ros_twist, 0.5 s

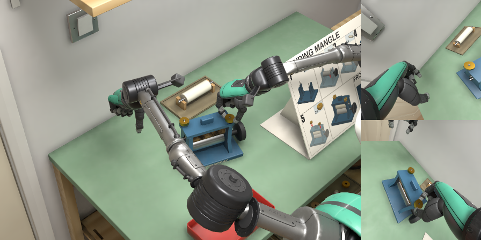R 563 38 956, -1 -2 -100, 97 25 -1, 11, tips 16 28 124, 15 65 125, 7 45 62, -10 43 56, -22 41 51. L 685 276 1012, 0 0 -100, -96 29 0, 32, tips 15 -15 124, 15 -79 125, 6 -44 74, -10 -40 66, -22 -39 60. Base. Camera -108 850 1967, 52 -49 -70, -68 -74 1

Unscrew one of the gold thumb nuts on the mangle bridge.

right_twist: {linear: {x: 0.002, y: 0.001, z: 0.000}, angular: {x: 0.02, y: -0.01, z: 0.64}}
right_gripper: {position: 0.000}
right_thumb: {thumb_x: -0.002, thumb_y: -0.002, thumb_z: 0.002}
right_index: {index_x: 0.000, index_y: 0.000, index_z: 0.000}
right_middle: {middle_x: 0.000, middle_y: 0.000, middle_z: 0.000}
right_ring: {ring_x: 0.000, ring_y: 0.000, ring_z: 0.000}
right_little: {little_x: 0.000, little_y: 0.000, little_z: 0.000}
left_twist: {linear: {x: 0.000, y: 0.000, z: 0.000}, angular: {x: 0.00, y: 0.00, z: 0.00}}
left_gripper: {position: 0.032}
left_thumb: {thumb_x: 0.000, thumb_y: 0.000, thumb_z: 0.000}
left_index: {index_x: 0.000, index_y: 0.000, index_z: 0.000}
left_middle: {middle_x: 0.000, middle_y: 0.000, middle_z: 0.000}
left_ring: {ring_x: 0.000, ring_y: 0.000, ring_z: 0.000}
left_little: {little_x: 0.000, little_y: 0.000, little_z: 0.000}
cmd_vel: {linear: {x: 0.000, y: 0.000}, angular: {z: 0.000}}
